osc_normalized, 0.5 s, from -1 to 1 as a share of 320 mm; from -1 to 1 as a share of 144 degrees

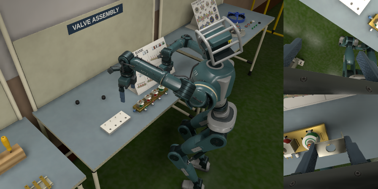R 361 -114 924, -1 -1 -100, -35 -94 1, 52. L 395 427 1188, 0 0 -100, 0 -100 0, 110. Base. Camera -59 1302 2039, 30 -69 -66, -92 -40 0

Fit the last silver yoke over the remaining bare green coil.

[0.026, 0.147, -0.055, -0.001, 0.001, 0.005, 0.13, 0.000, 0.000, 0.000, 0.000, 0.000, 0.000, -1.00, 0.000, 0.000, 0.000]
